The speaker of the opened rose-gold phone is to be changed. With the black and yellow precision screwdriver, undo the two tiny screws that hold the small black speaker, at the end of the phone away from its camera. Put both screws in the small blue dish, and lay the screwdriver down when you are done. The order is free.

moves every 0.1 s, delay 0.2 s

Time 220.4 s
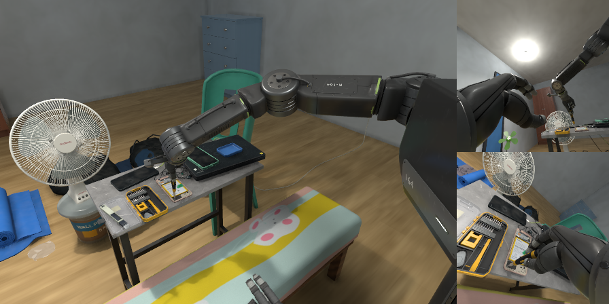C530 R456623428501600507464494593006t513529604i520548605m506549605r492536546l481535542e533554423 L515620332456518588543590502041t512487605i520434606m505434605r492466555l482467550e590611243

Rt502516494m499492495
Rt503518493i498491497m499491495
Rt503519492m500490495
hold
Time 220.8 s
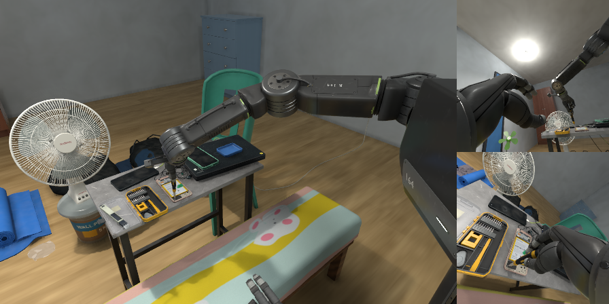C530 R456623428501600507464494593006t513530604i520548605m505549605r492536546l481535542e533555423 L515620332456518588543590502041t512487605i520434606m505434605r492466555l482467550e590611243

Rt502518493i498490496
hold
hold
hold
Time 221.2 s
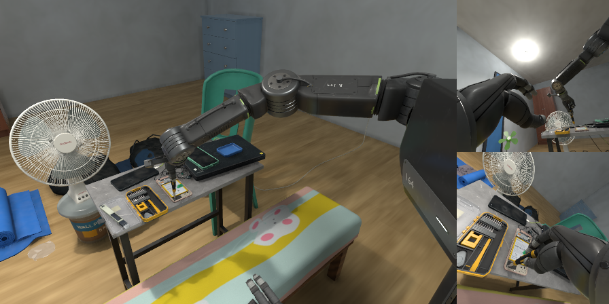C530 R456623428501600507464494593006t513530604i520548605m506549605r492536546l481535542e533555423 L515620332456518588543590502041t512487605i520434606m505434605r492466555l482467550e590611243

hold
R501501501500486500500
R501501501500471500500e513487528
R501501502500460501500
R502501502499457500500
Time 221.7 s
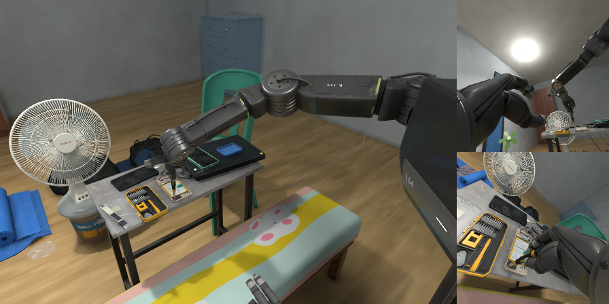C530 R456623428501600507461494592006t513530604i520548605m506549605r492536546l481535542e534554424 L515621332456518588543590502041t512487605i520434606m505434605r492466555l482467550e590611243

R502501501499456500500
R502501501499455500500e521494531
R501501501499455500500
R502502501499455500500
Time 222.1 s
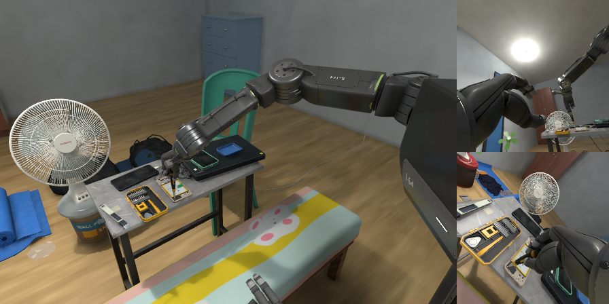C530 R455623429498600507428493569006t513530604i520548605m506549605r492536546l481535542e540550436 L515620332456518588543590502041t512487605i520434606m505434605r492466555l482467550e590611243

R502502501499455500500
R501502502499455501500
R500501502500456501500
R499501503500457501500
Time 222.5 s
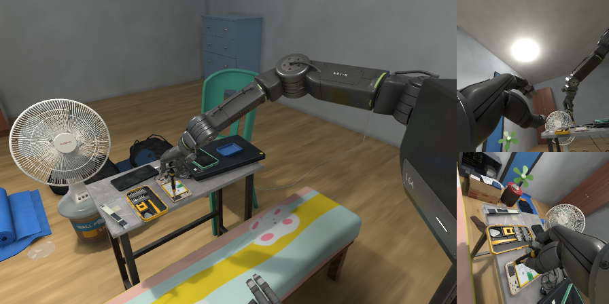C530 R456623428496600504402495518006t513530604i519548605m506549605r492536546l481535542e546549444 L515620332456518588543590502041t512487605i520434606m505434605r492466555l482467550e590611243

R499501502500457501500
R499501502499456501500
R500501501498455501500
R500501500498457501500
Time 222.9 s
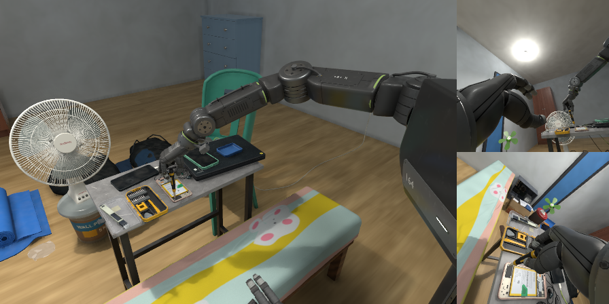C530 R455623429495600503403495474006t513530604i519548605m506549605r492536546l481535542e548556447 L515620332456518588543590502041t512487605i520434606m505434605r492466555l482467550e590611243

R501498499498468501500
R502495498498484501500
R502494499500509501500e509492514
R502495500501532500500t501516494i499492497m498491496e520479531
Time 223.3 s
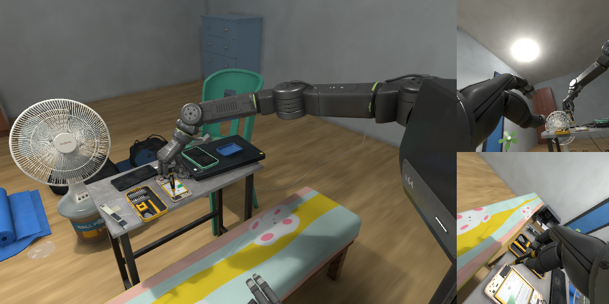C530 R454623429494600498430495429006t513530604i519548605m506549605r492536546l481535542e543565439 L515621332456518588543590502041t512487605i520434606m505434605r492466555l482467550e590611243

R503497500500544500500t500514495i499493497m498493496
R504499497499546501500t500516494i499492497m499492496
R504499497499545501500t501518493i498491496m500491495
R504499497499543501500e497470499
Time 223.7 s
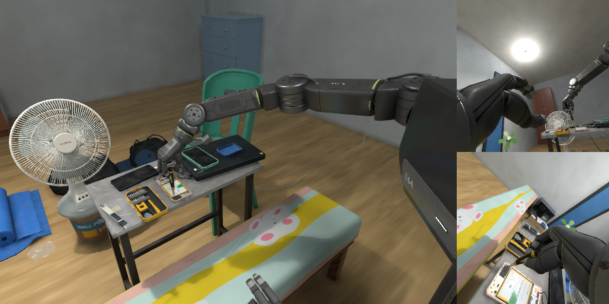C530 R454622430494600501415496447006t513530604i520548605m505549605r492536546l481535542e547560445 L515620332456518588543590502041t512487605i520434606m505434605r492466555l482467550e590610243

R503499498499543501500e494485495
R501498498500546501500
R499498499501552501500
R498497499501556501500
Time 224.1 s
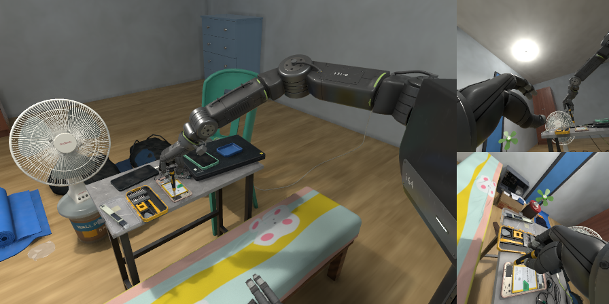C530 R456622429495600503400496495006t513530604i520548605m505549604r492536546l481535542e547550446 L515621332456518588543590502041t512487605i520434606m505434605r492466555l482467550e590611243

R499497499502559501500e473504463
R500498498502560501500
R500499498502560500500e468511444
R501500498502552500500
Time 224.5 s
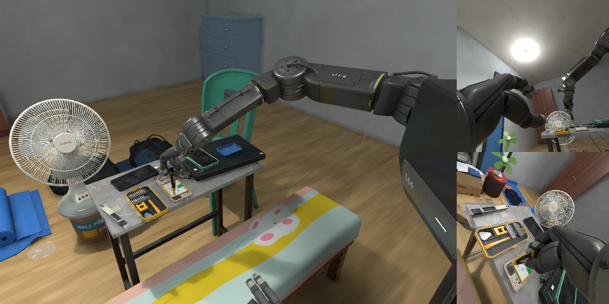C530 R455622429498600505415495553006t513530604i520548605m505549604r492536546l481535542e542550439 L515620332456518588543590502041t512487605i520434606m505434605r492466555l482467550e590611243

R502500497501534500500
hold
R503500499t501516494i499492497m499492497
R502500500500502499500t501513496i499494498m500494498
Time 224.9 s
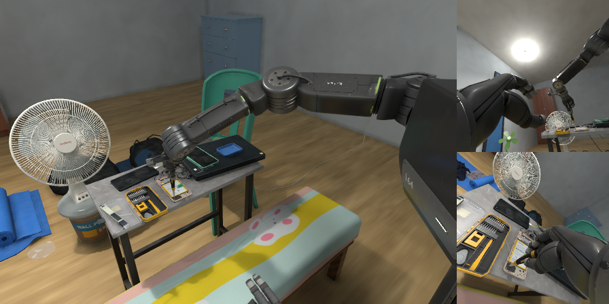C530 R455622428501600507459494591006t513530604i520548605m505549604r492536546l481535542e533553424 L515621332456518588543590502041t512487605i520434606m505434605r492466555l482467550e590611243

hold
Rm500494497
hold
hold
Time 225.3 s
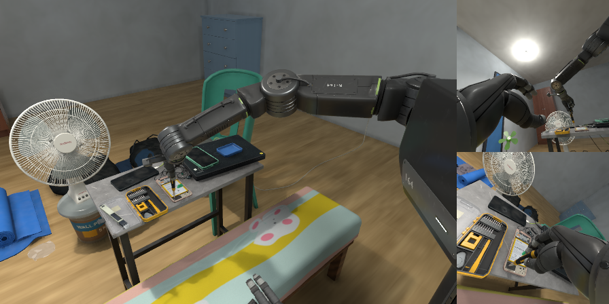C530 R455622428502600507464494593006t513530604i520548605m505549605r492536546l481535542e533554422 L515620332456518588543590502041t512487605i520434606m505434605r492466555l482467550e590611243

hold
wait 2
R501500499
R501501498
R501502498
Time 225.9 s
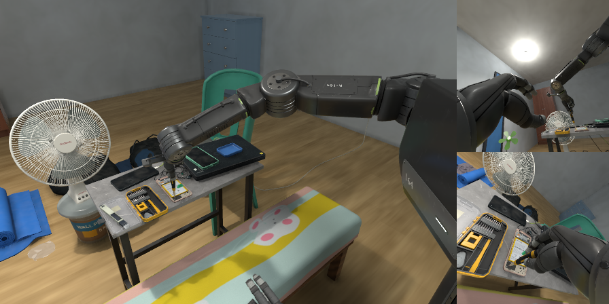C530 R455622428502600507464494593006t513530604i520548605m505549605r492536546l481535542e533554422 L515621332456518588543590502041t512487605i520434606m505434605r492466555l482467550e590611243

R501502499
R501502500
R501502500
hold
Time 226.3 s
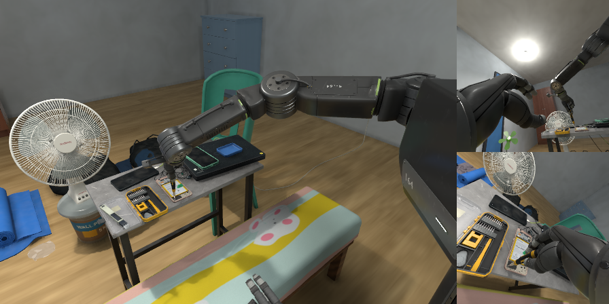C530 R455623428502600507464494593006t513530604i520548605m505549605r492536546l481535542e532555421 L515621332456518588543590502041t512487605i520434606m505434605r492466555l482467550e590611243

R501502500t501515494i498492497m500493497
Rt502517493i498491497m500492496
Rt502519492i498490496m500491496
hold
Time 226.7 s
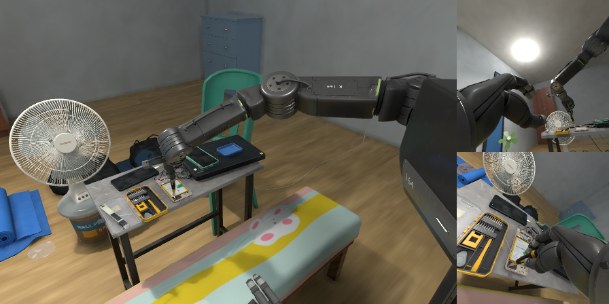C530 R455623428502600507464494593006t513530604i520548605m505549605r492536546l481535542e532555421 L515620332456518588543590502041t512487605i520434606m505434605r492466555l482467550e590611243

hold
hold
hold
hold
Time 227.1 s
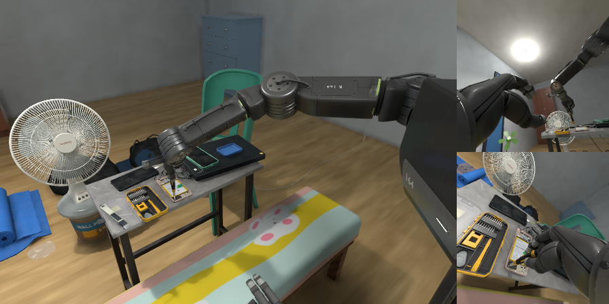C530 R455623428502600508464494593005t513530604i520548605m506549605r492536546l481535542e532555421 L515620332456518588543590502041t512487605i520434606m505434605r492466555l482467550e590611243

R502501500500485500500
R502501500500471500500
R503501501500461500500e518484539
R504501501499457500500
R503501500499456500500
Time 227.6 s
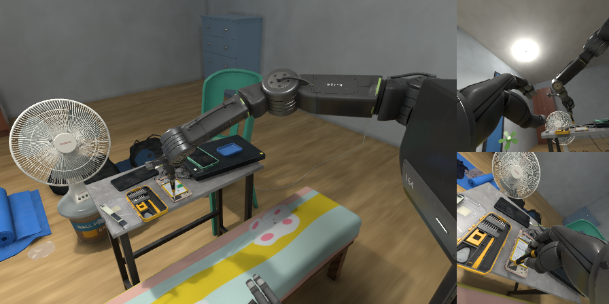C530 R455623428501600508452493587005t513530604i520548605m506549605r492536546l481535542e534554425 L515621332456518588543590502041t512487605i520434606m505434605r492466555l482467550e590611243

R503501500499455500500
R503501500499455500500e521496529
R503501501499455500500
R503501501499455500500
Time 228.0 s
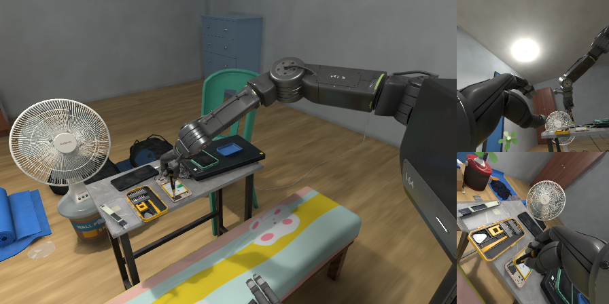C530 R455623428498600508420494559005t513531604i521548605m506549605r492536546l481535542e541550438 L515620332456518588543590502041t512487605i520434606m505434605r492466555l482467550e590611243

R503501502499455500500
R502501502499456500500
R500501502500457501500
R500501502500457502500
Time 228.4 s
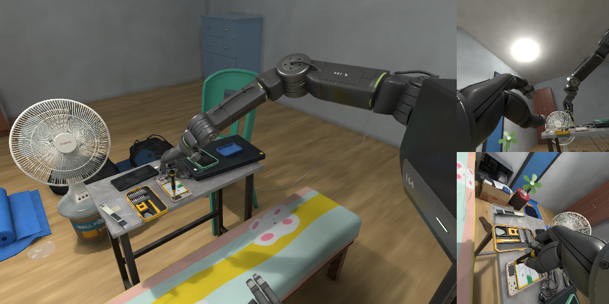C530 R456623428496600505400495505005t513531604i521548605m506549605r492536546l481535542e546549445 L515620332456518588543590502041t512487605i520434606m505434605r492466555l482467550e590611243

R500500503499456501500
R501500503499455501500
R501500501498456501500
R502498499498467501500
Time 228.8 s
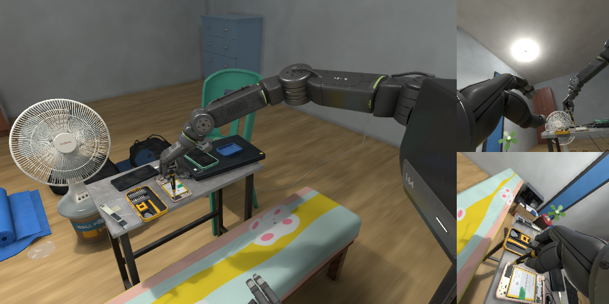C530 R456623428494600504410496457005t513531604i521548605m506549605r492536546l481535542e548558447 L515620332456518588543590502041t512487605i520434606m505434605r492466555l482467550e590611243

R502495498498484501500
R502494499499510500500e507491510
R501495500500533500500t503515494i497491497e516478524
R502497499500545500500t503513495i498493497m499492496e517468524
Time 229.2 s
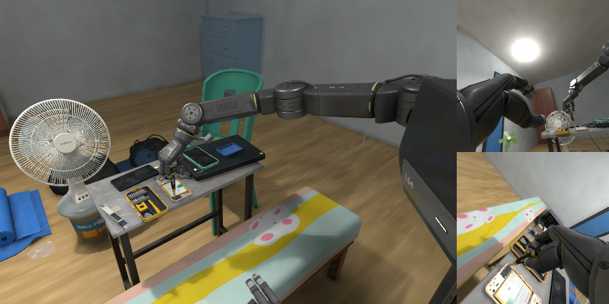C530 R455623429493600499433494426005t513531604i521548605m506550605r492536546l481535542e544565441 L515621332456518588543590502041t512487605i520434606m505434605r492466555l482467550e590611243

R503499497499547501500t503515495i498491497m499491496
R503499496498545501500t502518493i498490496m499490495
R502499496498545501500e496476497
R501499497499546501500e493490493
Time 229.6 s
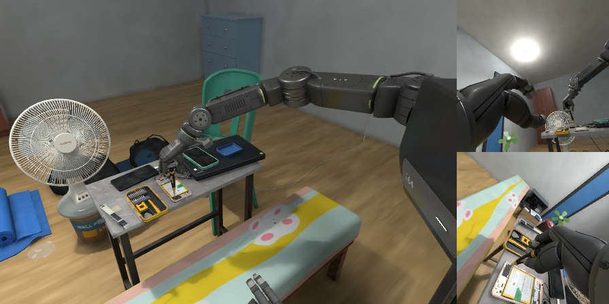C530 R456622429494600504408496460006t514530604i520548605m505549605r492536546l481535542e549556448 L515620332456518588543590502041t512487605i520434606m505434605r492466555l482467550e590611243

R499498499500550502500i497490496
R498497499500555502500
R498497499501558502500e476502470
R498498500501560501500
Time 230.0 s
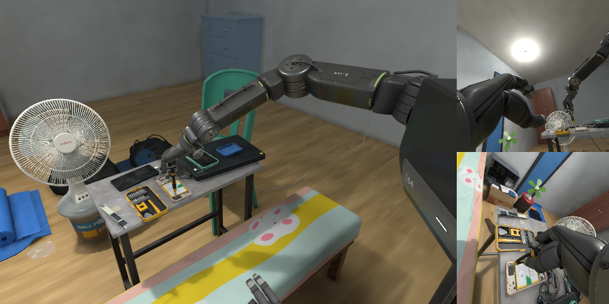C530 R456622428496600505401496511005t514530604i520548605m505548605r492536546l481535542e547550446 L515620332456518588543590502041t512487605i520434606m505434605r492466555l482467550e590611243

R499498499501560500500e469507451
R499500499501560500500
R501500498501547500500
R502500498500528499500
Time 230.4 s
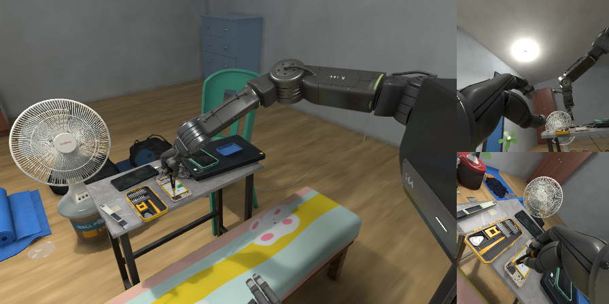C530 R455622428499600506429495570005t514530604i519549605m505548605r492536546l481535542e539551435 L515620332456518588543590502041t512487605i520434606m505434605r492466555l482467550e590611243

Rt500518492m500492496
Rt500514494i499491496m500494497
R502500499t499512496i499492497m500495498
hold
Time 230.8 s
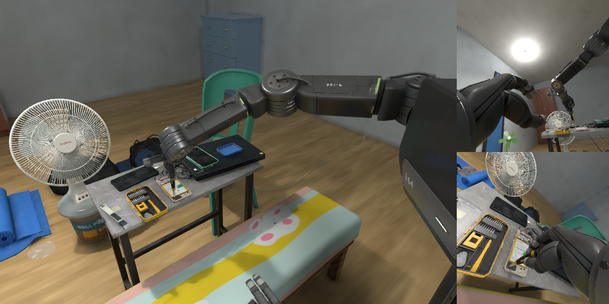C530 R455622428502600507462494593005t514530604i519549605m505548605r492536546l481535542e533555423 L515621332456518588543590502041t512487605i520434606m505434605r492466555l482467550e590611243

hold
hold
hold
hold
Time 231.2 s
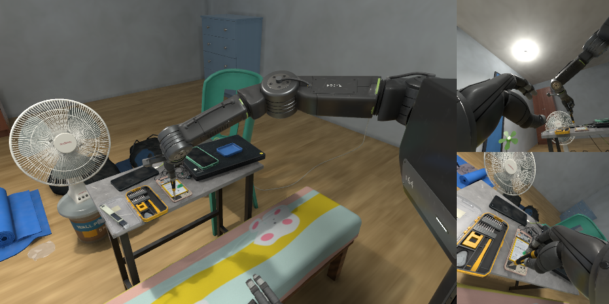C530 R455622428502600507463495593006t513530604i519548605m505549605r492536546l481535542e533555423 L515621332456518588543590502041t512487605i520434606m505434605r492466555l482467550e590611243

R501500500
R501501500
hold
R501502500
R501502500
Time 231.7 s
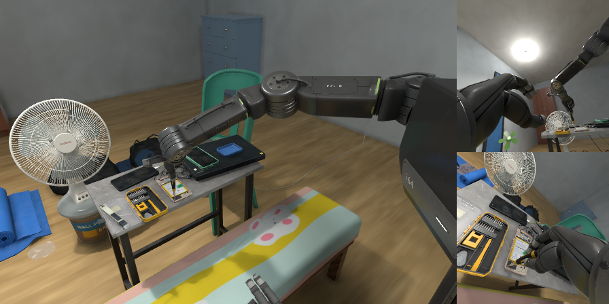C530 R455623428502600507463495593006t512530604i519548605m505549605r492536546l481535542e533555423 L515621332456518588543590502041t512487605i520434606m505434605r492466555l482467550e590611243

R501502500
R501502500
Rt501515494m500493497
Rt501517493i499491497m500492496
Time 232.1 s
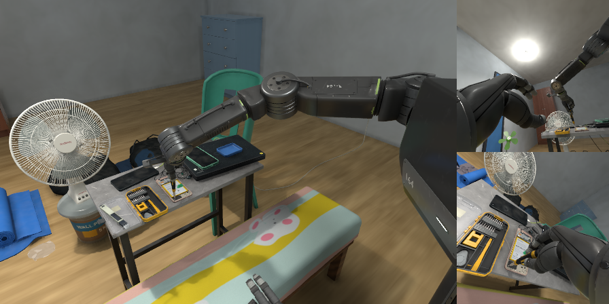C530 R455623428502600507463495593006t512530604i519548605m504549605r492536546l481535542e533556422 L515620332456518588543590502041t512487605i520434606m505434605r492466555l482467550e590611243

Rt501519492i499490496
hold
Rt501518493m500491496
hold
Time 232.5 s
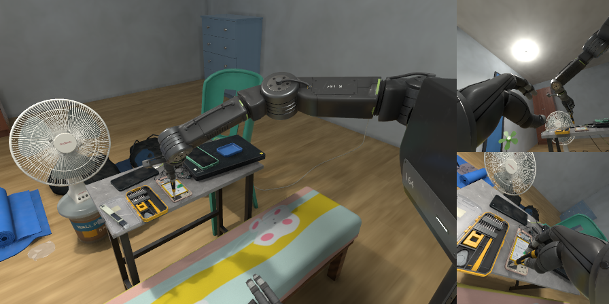C530 R455623428502600507463495593005t512531604i520548605m504549605r492536546l481535542e533556422 L515621332456518588543590502041t512487605i520434606m505434605r492466555l482467550e590611243

hold
hold
hold
R501501501500486500500e506492514
R502501501500472500500
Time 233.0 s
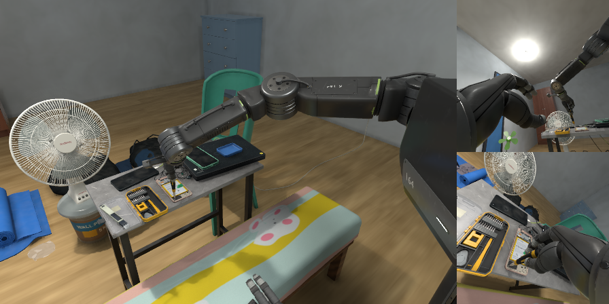C530 R455623428502600507463495593005t512531604i521548605m504549605r492536546l481535542e533556422 L515620332456518588543590502041t512487605i520434606m505434605r492466555l482467550e590611243

R503501501500461500500
R504501500500457500500
R504501500500456500500e522490537
R504501501499455500500e522494534
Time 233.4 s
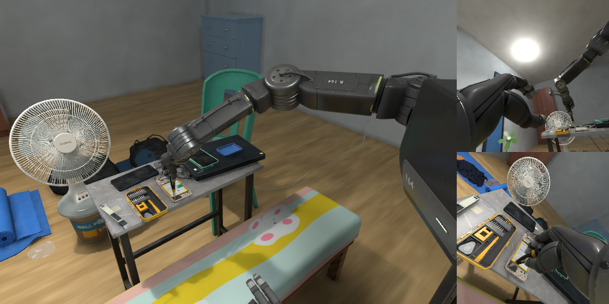C530 R455623428500600508437494577005t512531604i521548605m504549605r492536546l481535542e536553429 L515620332456518588543590502041t512487605i520434606m505434605r492466555l482467550e590611243

R503501501499455500500e521496530
R503501502499455500500
R503501501499455500500
R503502501499455500500
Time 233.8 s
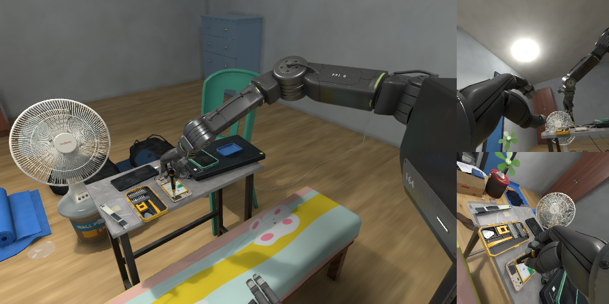C530 R456623428497600507410495542005t512531604i521548605m504549605r492536546l481535542e543550441 L515620332456518588543590502041t512487605i520434606m505434605r492466555l482467550e590610243

R502501502499455501500t503518492i497490496
R500501503500456501500
R499501504500456502500
R500501503499455501500
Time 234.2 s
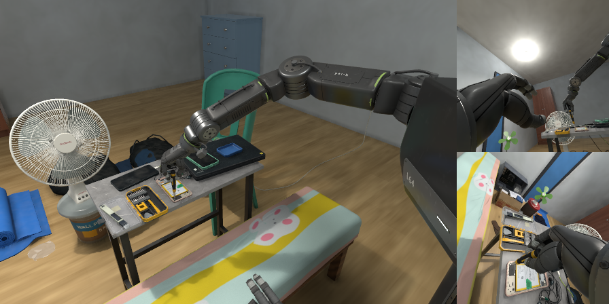C530 R456623428496600504400496492005t512531604i521547605m504549605r492536546l481535542e548551447 L515620332456518588543590502041t512487605i520434606m505434605r492466555l482467550e590610243

R501501503499455501500
R502500501498457501500
R502497500498469501500
R502494499498486501500
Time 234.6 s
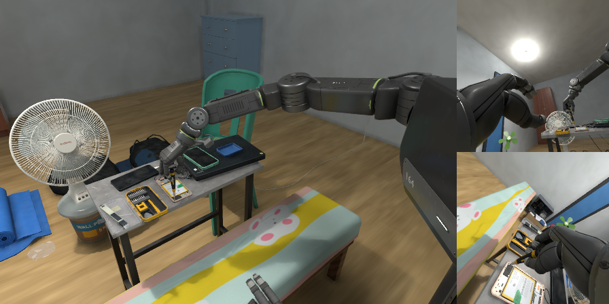C530 R456623429494600502420496440005t513531604i520548605m504549605r492536546l481535542e548561446 L515620332456518588543590502041t512487605i520434606m505434605r492466555l482467550e590610243

R501494499500512500500e509490512
R501495499500535500500t502514495i498491496m500492496e518478526
R502498498499546500500t502512496i498492497m500493497e515469524
R502499497498548501500t502515494i497491496m500492496
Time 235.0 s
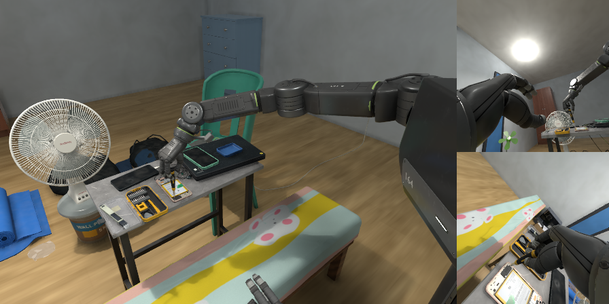C530 R455622429494600500426495432005t513531604i520548605m504549605r492536546l481535542e545564442 L515621332456518588543590502041t512487605i520434606m505434605r492466555l482467550e590610243

R502499497498546501500t502518493i497490496m500491496
R502499497498545501500e494476496
R501498497498545501500
R499498499499549501500m500491495
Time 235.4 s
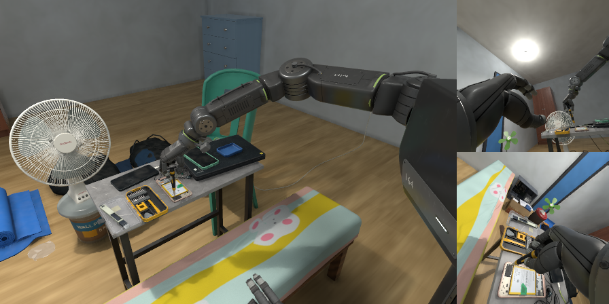C530 R456622429495600503402496480005t513530604i519548605m504549605r492536546l481535542e548552448 L515620332456518588543590502041t512487605i520434606m505434605r492466555l482467550e590611243

R498497500500554501500
R498497499500558501500
R498497499500560501500
R499499499500561500500e470510453
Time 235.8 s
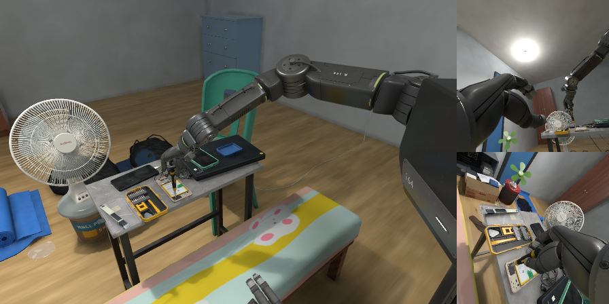C530 R456622428497600504407496536005t513530604i519548605m504548604r492536546l481535542e545549444 L515620332456518588543590502041t512487605i520434606m505434605r492466555l482467550e590611243

R500500499500559499500
R501500499500545499500
R502500498500526499500
hold
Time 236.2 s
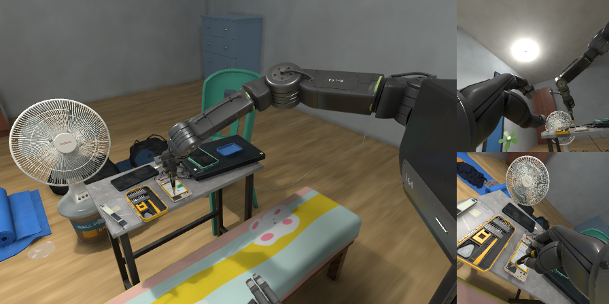C530 R455622429499600504450496586005t513530604i519548605m504548604r492536546l481535542e537552431 L515621332456518588543590502041t512487605i520434606m505434605r492466555l482467550e590611243

Rt500513495i499492497m501494497
Rt500512496m501495498
hold
hold
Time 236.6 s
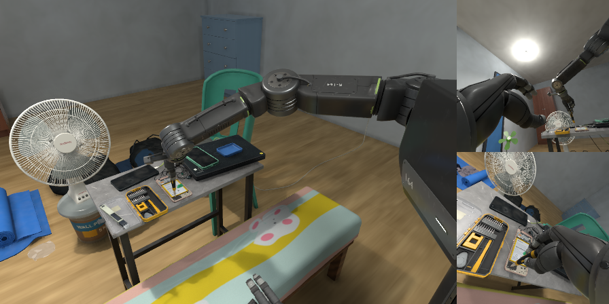C530 R455622428500600504463496593005t513530604i520548605m505549604r492536546l481535542e534554424 L515620332456518588543590502041t512487605i520434606m505434605r492466555l482467550e590611242

hold
hold
hold
R501500499
R501501498
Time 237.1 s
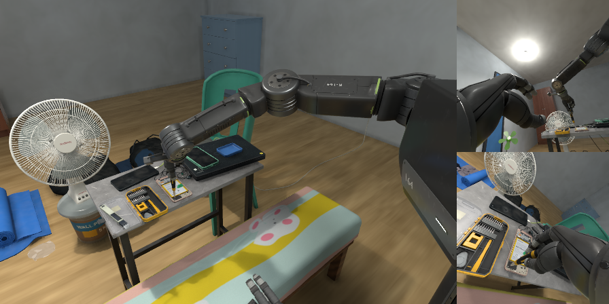C530 R455622428501600504463496593006t512530604i520548605m505549605r492536546l481535542e534555424 L515620332456518588543590502041t512487605i520434606m505434605r492466555l482467550e590611242

R501502498
R501502499
R501502500
R501502500
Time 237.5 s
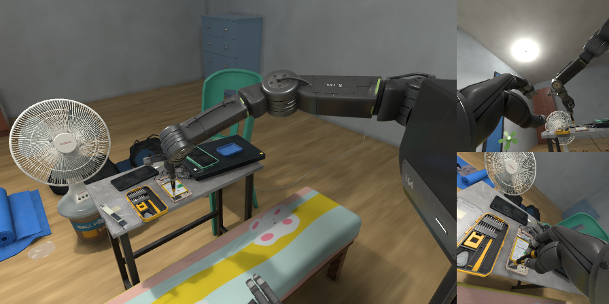C530 R455623428501600504463496593006t512530604i520548605m505549605r492536546l481535542e533555424 L515621332456518588543590502041t512487605i520434606m505434605r492466555l482467550e590611242

hold
Rt502515495i498492497m500493497
Rt502517494i498491497m500492496
Rt502519492i498490496m500491495
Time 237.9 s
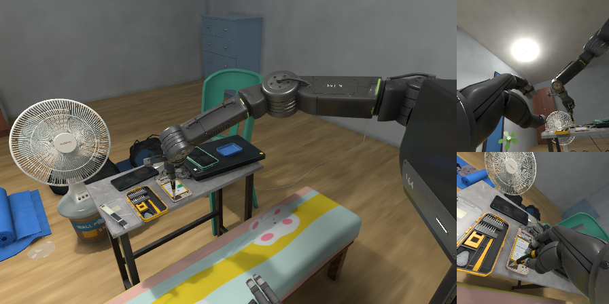C530 R455623428501600504463496593006t512530604i520548605m505549605r492536546l481535542e533555424 L515620332456518588543590502041t512487605i520434606m505434605r492466555l482467550e590611242

hold
Rt502518493
hold
hold
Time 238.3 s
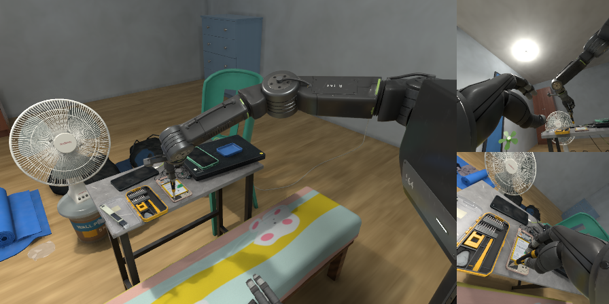C530 R455623428501600504463496593005t512531604i520548605m506550605r492536546l481535542e533555424 L515620332456518588543590502041t512487605i520434606m505434605r492466555l482467550e590611242

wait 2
R501498500
R501496500
R501495501
Rt502512496i498493497m499493497
R502497501
